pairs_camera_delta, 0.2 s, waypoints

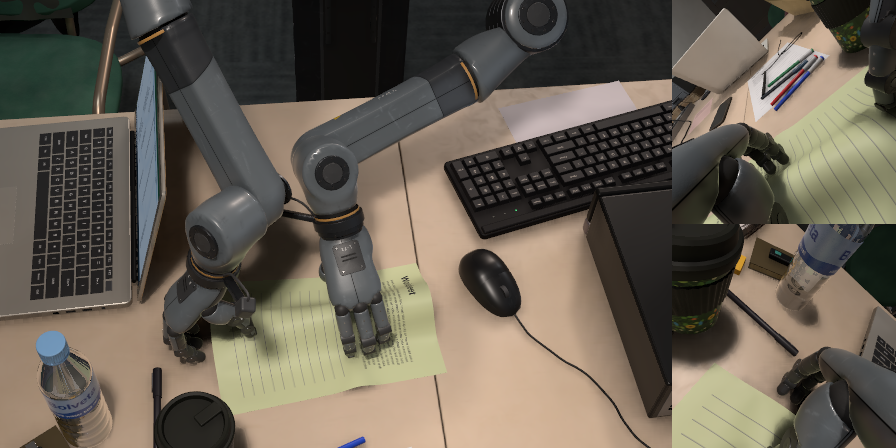R -151 151 1343, 36 50 78, -91 35 20, 59, tips 17 9 124, 27 83 125, 6 85 124, -16 85 121. L 15 126 1376, 7 58 81, -29 -77 57, 74, tips 16 -3 124, 28 -93 125, 6 -93 125, -16 -89 121. Camera 1202, 0 -59 -81

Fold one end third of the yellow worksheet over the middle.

R: position x=+1 y=+3 z=+4 rotation rx=+0.2 ry=+0.0 rz=-0.3 grip=+1 thumb thumb_x=+0 thumb_y=+0 thumb_z=+0 index index_x=+0 index_y=+3 index_z=+0 middle middle_x=+0 middle_y=+0 middle_z=+0 ring ring_x=+0 ring_y=+0 ring_z=+0 | L: position x=+1 y=+3 z=+4 rotation rx=+0.4 ry=+0.5 rz=+0.3 grip=+2 thumb thumb_x=+0 thumb_y=+2 thumb_z=+0 index index_x=+0 index_y=+1 index_z=+1 middle middle_x=+0 middle_y=+0 middle_z=+0 ring ring_x=+0 ring_y=+0 ring_z=+0
